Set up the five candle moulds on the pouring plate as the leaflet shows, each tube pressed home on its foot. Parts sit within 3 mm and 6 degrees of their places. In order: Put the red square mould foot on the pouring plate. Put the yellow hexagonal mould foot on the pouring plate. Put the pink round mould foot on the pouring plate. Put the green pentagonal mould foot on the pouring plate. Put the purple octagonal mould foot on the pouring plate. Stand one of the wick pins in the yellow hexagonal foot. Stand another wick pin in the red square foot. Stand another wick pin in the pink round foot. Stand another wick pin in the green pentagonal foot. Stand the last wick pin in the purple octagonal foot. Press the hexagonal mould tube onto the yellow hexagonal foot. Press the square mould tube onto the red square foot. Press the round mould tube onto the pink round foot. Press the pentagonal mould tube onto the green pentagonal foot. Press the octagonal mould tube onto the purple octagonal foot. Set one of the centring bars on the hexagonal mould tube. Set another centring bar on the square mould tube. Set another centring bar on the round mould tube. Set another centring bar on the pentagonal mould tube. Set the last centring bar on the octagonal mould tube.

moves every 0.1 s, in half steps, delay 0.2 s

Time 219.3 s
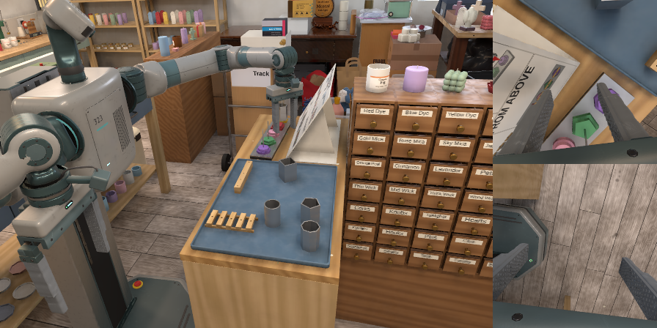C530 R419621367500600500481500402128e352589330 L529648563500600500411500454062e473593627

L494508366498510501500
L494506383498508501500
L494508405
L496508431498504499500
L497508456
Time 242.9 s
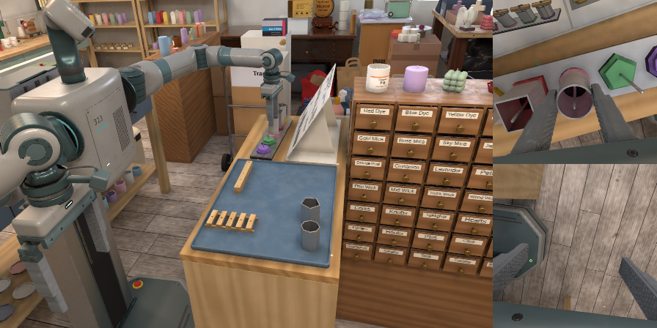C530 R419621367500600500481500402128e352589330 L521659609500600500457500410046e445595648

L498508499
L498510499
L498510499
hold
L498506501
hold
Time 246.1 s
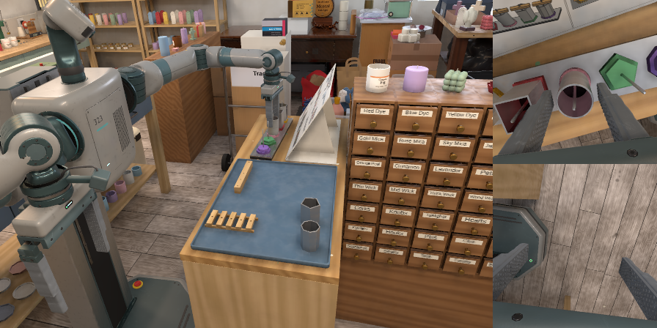C530 R419621367500600500481500402128e352589330 L521659610500600500457500410062e445595648

L504410453500498500500
L510428416500496500500
L511458387
L512484369500496500500e577496452
L512500360500494500500e581498445
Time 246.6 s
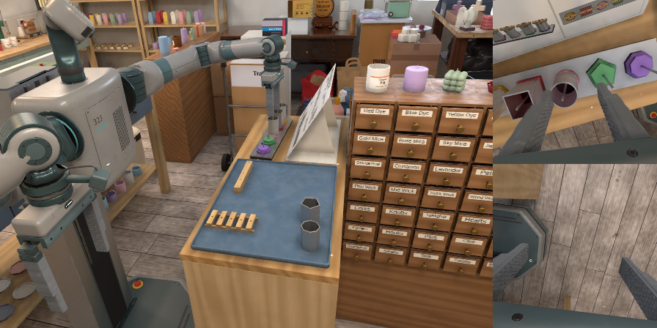C530 R419621367500600500481500402128e352589330 L522644601500600500458500409062e449592646

L511504358500494500500e584498440
L511506358498494499500e584502433
L513506359498494499500e584504427
L515508359498492499500e585504421
L516508361
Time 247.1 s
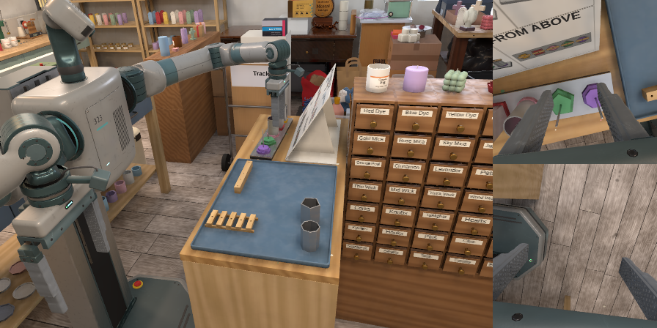C530 R419621367500600500481500402128e352589330 L525644574500600501462501408062e464592635

L518510362500492500500
L518506362498492499500
L514506361498492499500
L512506360498492499500
L513506359498492499500e567500387
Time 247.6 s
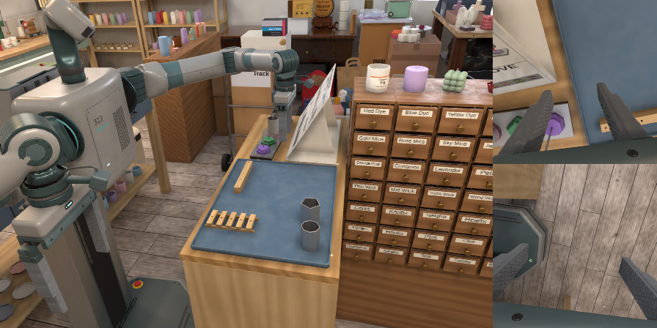C530 R419621367500600500481500402128e352589330 L528646546500600500467500406062e481593618

L513508359500492500500e561498386
L515510359500494500500
L515512359500494500500
L517510360498492499500
L517508360
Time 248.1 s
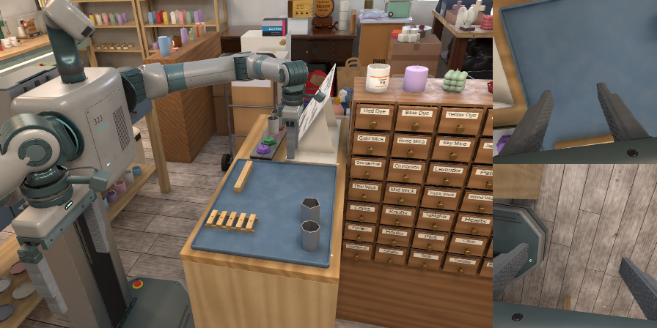C530 R419621367500600500481500402128e352589330 L531648517500600501472500404062e494593596

L516508361499492498500
L516506363499494498500e525500368
L515506365499494498500e519494366
L515506372499494498500
L513506381
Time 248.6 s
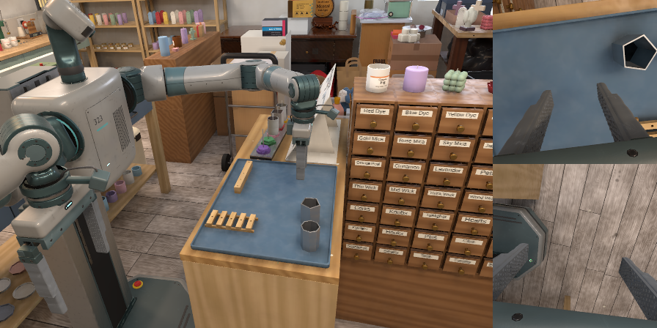C530 R419621367500600500481500402128e352589330 L535650489499600500477500403062e502594569

L510506399
L508506417498498499500
L505506443498498499500
L501508465
L500506484
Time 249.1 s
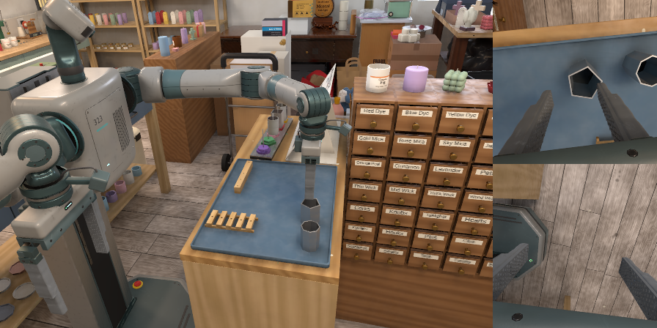C530 R419621367500600500481500402128e352589330 L537651467499600500479500402062e503593546

hold
hold
hold
hold
hold
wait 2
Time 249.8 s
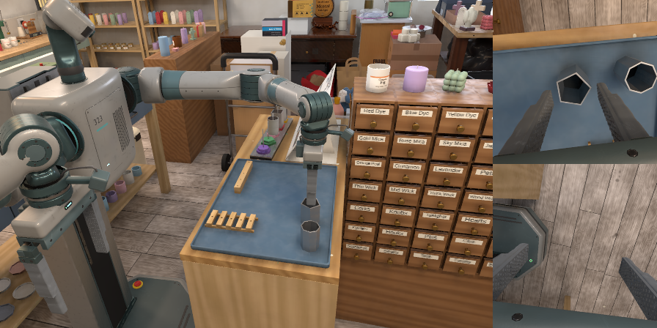C530 R419621367500600500481500402128e352589330 L537653464500600500480500402062e502594541

L497500503500500500506
L497506505
L497516505501500498500
L497530505
L497540503
L497544503
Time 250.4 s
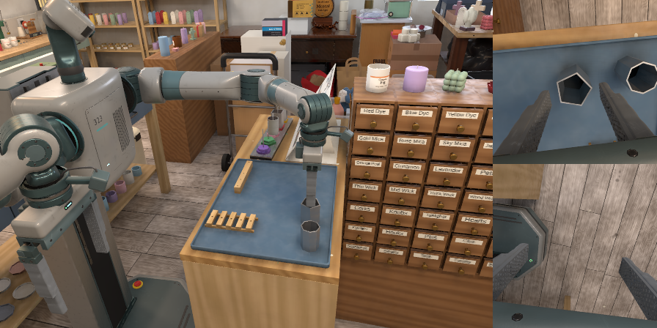C530 R419621367500600500481500402128e352589330 L537654464500600500480500402068e503595542

L498544501
L498538501
L498530501
L497522503
L497514503
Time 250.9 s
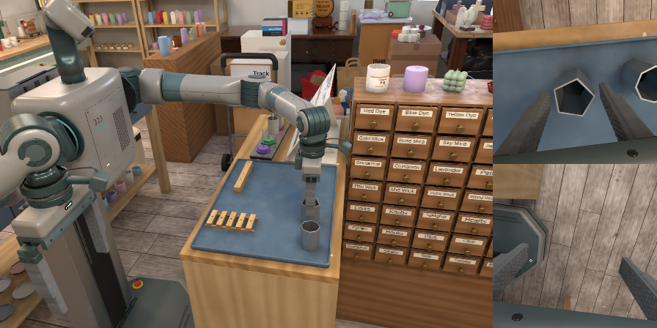C530 R419621367500600500481500402128e352589330 L537663464500600500480500402068e502600542

hold
hold
hold
L499498502500500500460
L499498502500500500460
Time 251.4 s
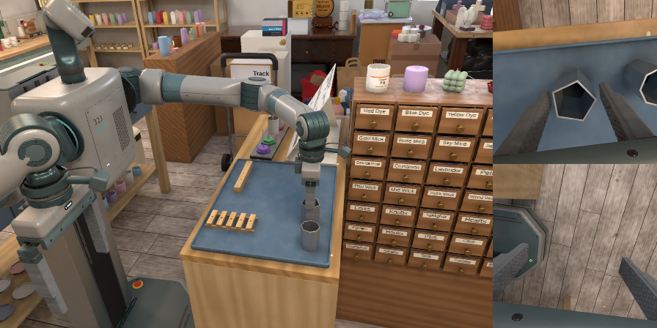C530 R419621367500600500481500402128e352589330 L537665464500600500480500402068e502602542

L499498502500500500460
L499498502500500500490
L498498501500500500490
L497490503500500500490
L497478505
L493466525
L490460553
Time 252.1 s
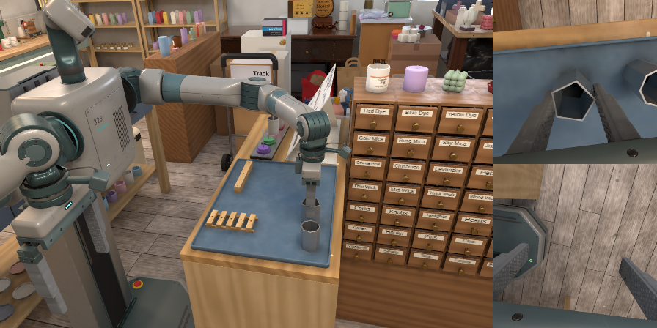C530 R419621367500600500481500402128e352589330 L537665464500600500480500402052e502601542

L483458589500498500500
L477460616498496499500
L475460634500494500500e495486629
L473462642499494502500e487484635
L472462644501494502500
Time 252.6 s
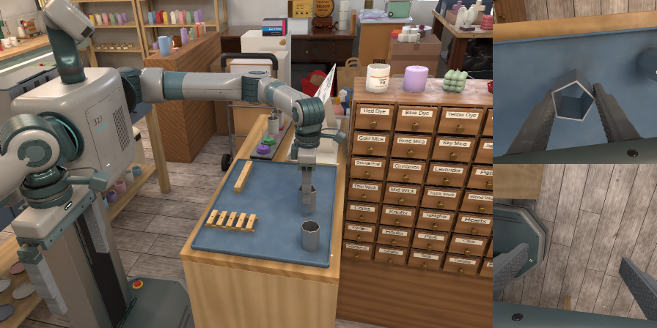C530 R419621367500600500481500402128e352589330 L535658475501600500480500402052e503599554

L472462644501494502500
L472464646501494502500
L469464647499494502500
L467464647499492502500
L469462647500492500500
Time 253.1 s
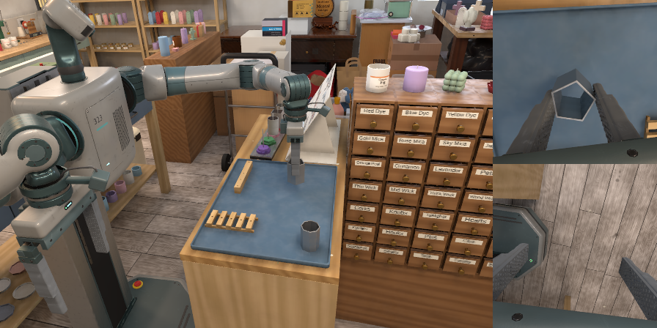C530 R419621367500600500481500402128e352589330 L530651503501600500485500401052e499596582

L469462647502492501500e442480619
L471460648502494501500e434478615
L471462648501494502500e429480612
L474460646499492502500
L472462646
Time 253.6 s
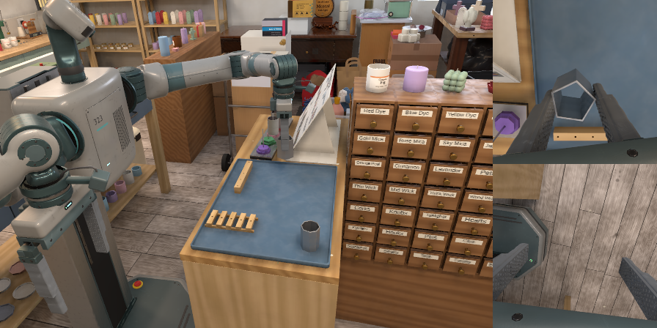C530 R419621367500600500481500402128e352589330 L525644532501600500490500401052e488593607

L472462646500492500500
L472462646502494501500
L471462648502494501500
L469464649502494501500
L469468649
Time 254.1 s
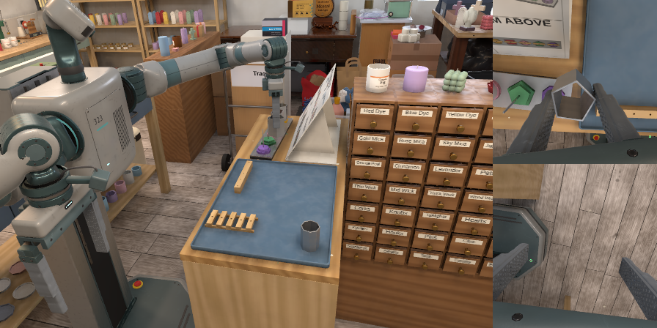C530 R419621367500600500481500402128e352589330 L520637561501600499494499400052e472591628

L469496631500496500500
L476540599500496500500
L484580560
L493602527
L498600508e485520509
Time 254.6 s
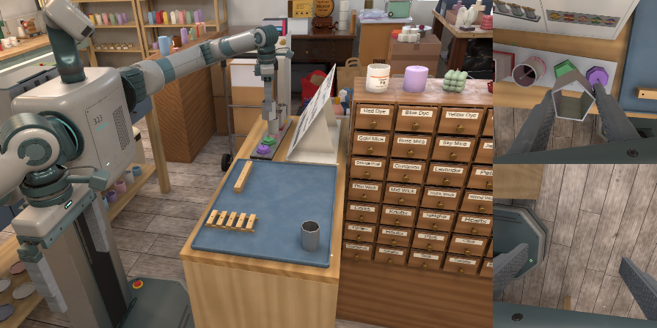C530 R419621367500600500481500402128e352589330 L515634588501600499497499400052e453590643

L500586500e493516504
L499562498
L498540499
L498520499
L498508499
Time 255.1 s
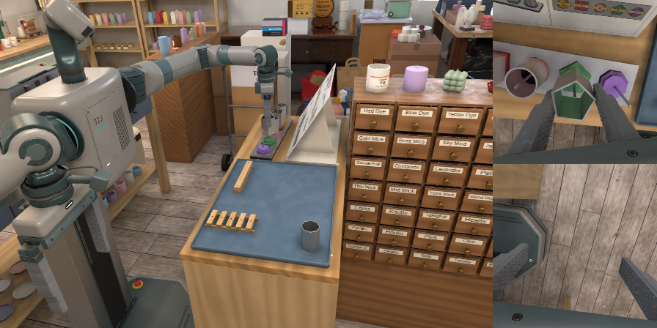C530 R419621367500600500481500402128e352589330 L514653591500600500498500400052e449594646

hold
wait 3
L498498499
L499498498
hold
hold
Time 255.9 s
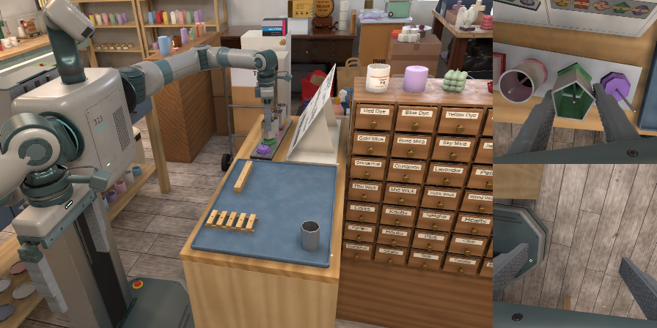C530 R419621367500600500481500402128e352589330 L514655591501600499498499400052e449595646

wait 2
L498500499
L498504499
L498506499
L498508501
L498508501
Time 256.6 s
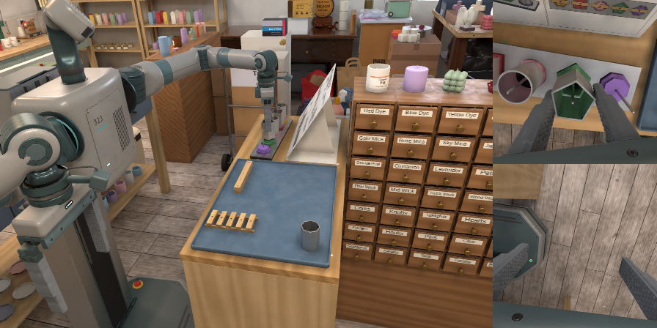C530 R419621367500600500481500402128e352589330 L514656591501600499498499400052e449595646

L498510501
L498510499
L498510499
L498510499
L498510499
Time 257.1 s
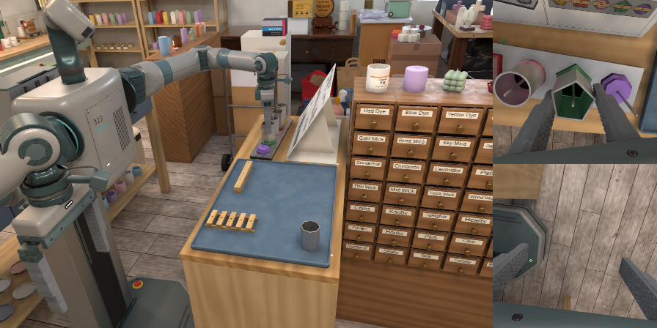C530 R419621367500600500481500402128e352589330 L514658591501600499498500400052e449596646

L498510501
L498508501
L498508501
L498510501
L498510499
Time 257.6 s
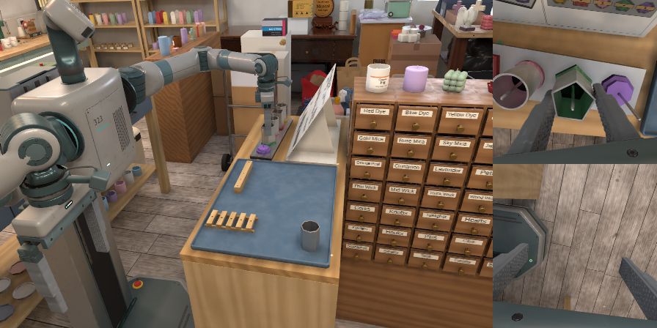C530 R419621367500600500481500402128e352589330 L514660591501600499498499400052e449596646

L498512499
hold
L498508501500500500500
L498506501
hold
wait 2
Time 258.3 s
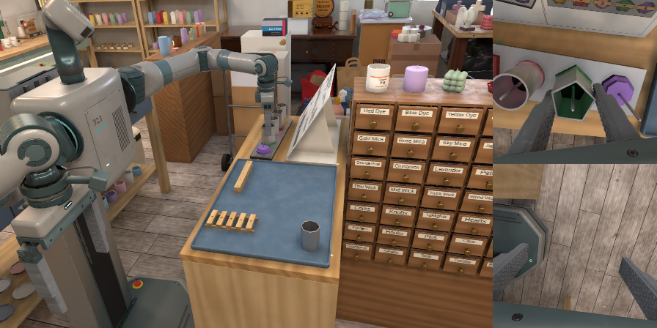C530 R419621367500600500481500402128e352589330 L514660591501600500498500400052e449597646

L498502501
L498496501
L498494501
L498492501
hold
L498492499
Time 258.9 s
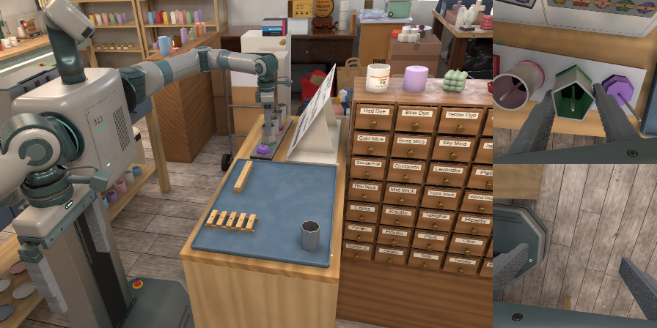C530 R419621367500600500481500402128e352589330 L514660591500600500498500400052e449597646

hold
hold
hold
hold
L498500499
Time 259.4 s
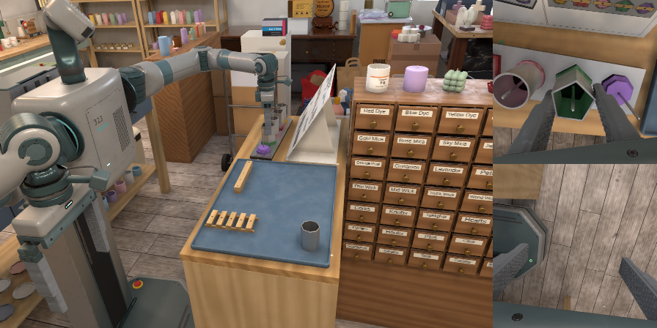C530 R419621367500600500481500402128e352589330 L514659591501600500498500400052e449596646

L498502499
L498504501
L498504501
hold
hold
L498500499500500500516
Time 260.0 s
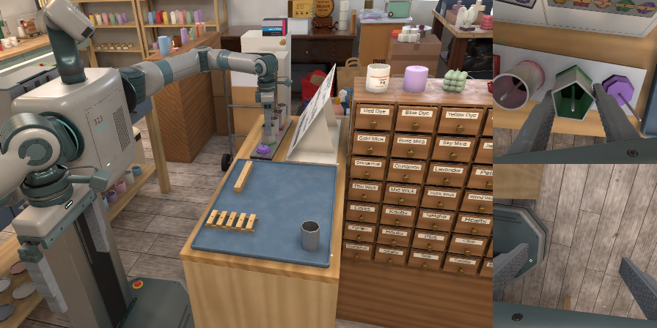C530 R419621367500600500481500402128e352589330 L514660591501600500498500400052e449597646

hold
hold
L498492501
L498480501
L498454501
L498426499
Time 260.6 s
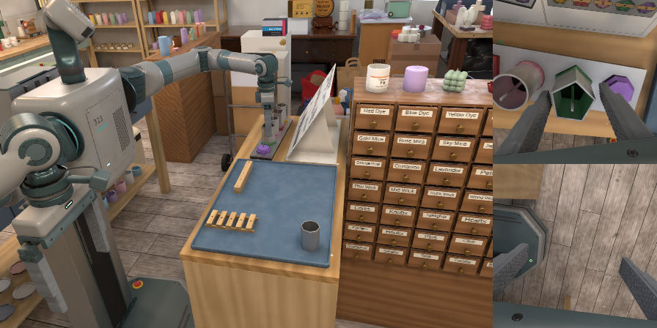C530 R419621367500600500481500402128e352589330 L514660591500600500498500400068e449597646

L502410478
L506410446500498500500
L512432410
L517460382
L518486368502496501500e595496430
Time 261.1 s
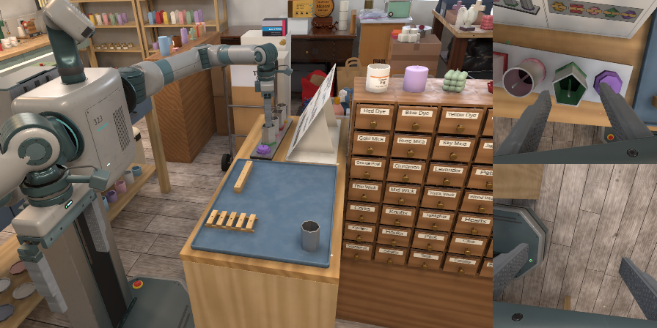C530 R419621367500600500481500402128e352589330 L515648588501600499498499400068e452594644

L517498360500496500500e598496420
L515504357500494500500
L514508355
L514510355500494500500
L514510355
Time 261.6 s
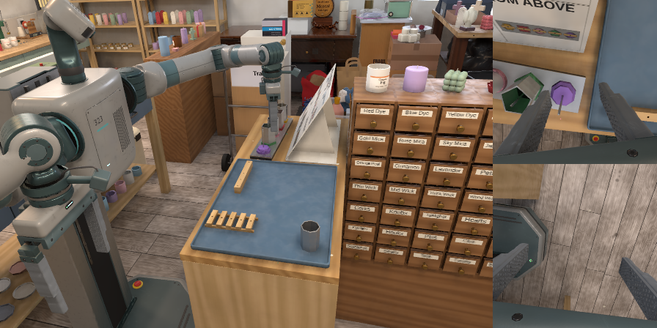C530 R419621367500600500481500402128e352590330 L518643563501600500501500400068e470593630

L512508354498494499500
L512508352498494499500
L513508350498494499500e572500376
L515508351498494499500
L517508351498494499500
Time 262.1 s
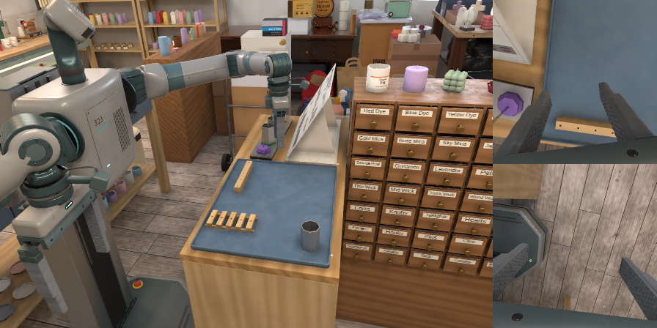C530 R419621367500600500481500402128e352590330 L521645533500600500505500400068e487594609

L520508354498494499500
L520506354499494498500
L518504354499494498500
L516504353499494498500
L516504353e522496355
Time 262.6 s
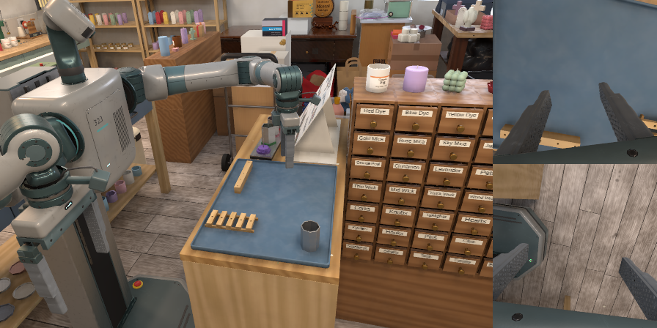C530 R419621367500600500481500402128e352589330 L525647503499600500509500400068e499595583

L516506353498494499500e515494351
L518508356e507492351
L519510358499494498500
L517508358
L516506363499496498500
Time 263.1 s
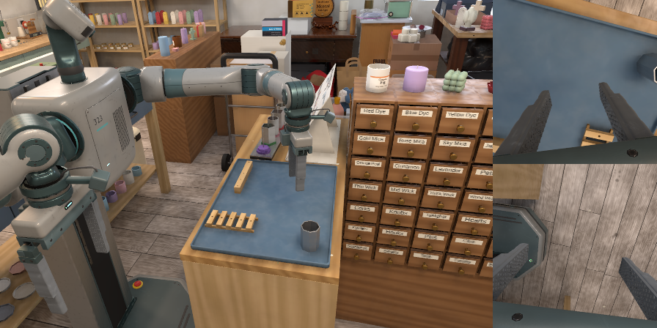C530 R419621367500600500481500402128e352589330 L529649473499600500513500401068e503594553

L511506373
L510506393499496498500
L508508415
L507510442
L507510467
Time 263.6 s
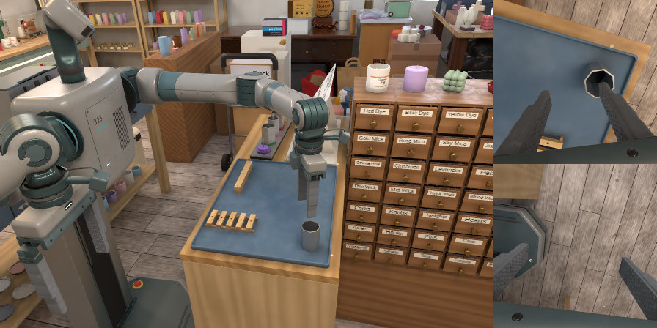C530 R419621366500600500481500402128e352589330 L532651446499600500516501401068e499593525

L504508485
hold
hold
L498498501500500500500
hold
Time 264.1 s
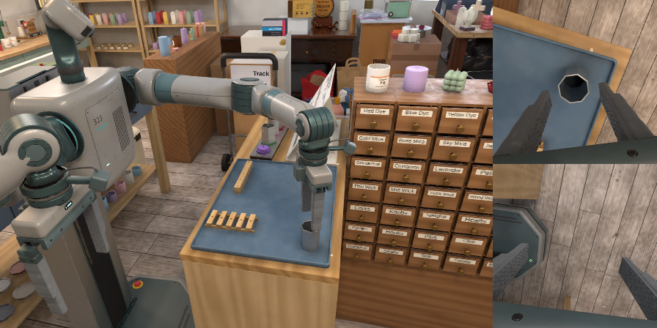C530 R419621367500600500481500402128e352589330 L533653438500600500517500401068e496593515

hold
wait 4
L498496506
hold
hold
L497498503
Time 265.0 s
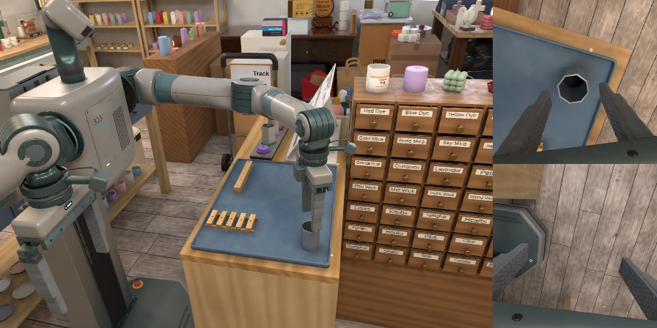C530 R419621367500600500481500402128e352589330 L533653438500600500517500401068e496593515

hold
hold
L497500503500500500494
L497508503
L497516503
L497530503
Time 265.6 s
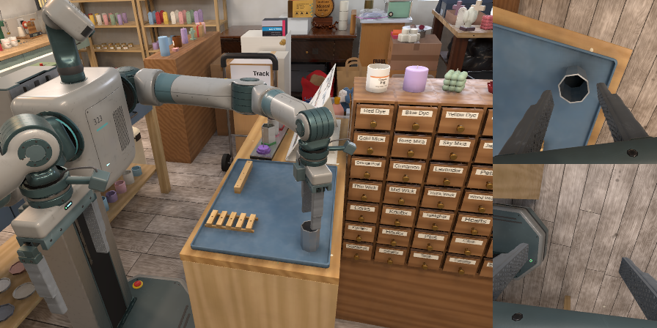C530 R419621367500600500481500402128e352589330 L533653438500600500517500401062e496593515

L498540506
L498546506
L499546504
L497540503
L498530501
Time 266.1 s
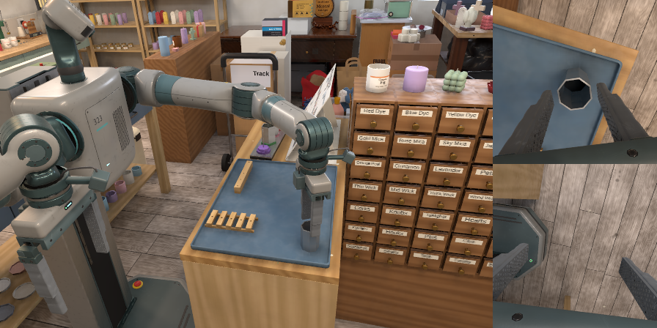C530 R419621367500600500481500402128e352589330 L533660439500600500517500401062e496597516

L497520503
L497512503
hold
hold
L499498502
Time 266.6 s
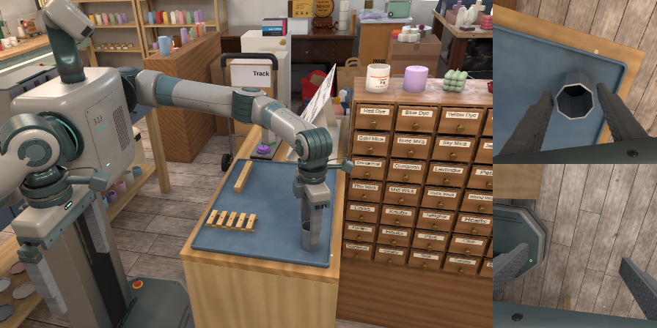C530 R419621367500600500481500402128e352589330 L533665439500600500517500401062e496601516

L499498502
hold
L498498501500502500460
L498498501500502500460
L498498501500500500460
L499498502498500499490
L499498504498500499490
